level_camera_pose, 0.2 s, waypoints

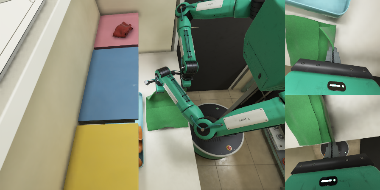R 203 892 555, -9 99 -5, -2 5 100, 3. L 34 898 541, -14 99 3, -5 -4 100, 3. Base. Camera 1027, -7 86 50, 100 8 0
R551723389491599495498505600003 L509725385486599503495496600003 B500500500

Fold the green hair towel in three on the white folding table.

R551723389491599495498505600002 L509725385486599503495497600000
